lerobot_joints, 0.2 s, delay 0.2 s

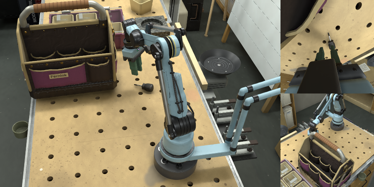R joints -13 30 116 -5 98 -38, 414 78 107, -11 -12 -99, 78 -63 -1, 24. Camera -702 251 1030, 72 -12 -68, -16 -99 1
{"j1.pos": -13.4, "j2.pos": 30.1, "j3.pos": 115.7, "j4.pos": -5.4, "j5.pos": 98.0, "j6.pos": -37.9, "grip.pos": 26}

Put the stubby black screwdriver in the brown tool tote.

{"j1.pos": -13.1, "j2.pos": 34.8, "j3.pos": 122.4, "j4.pos": -7.1, "j5.pos": 97.3, "j6.pos": -44.8, "grip.pos": 26}
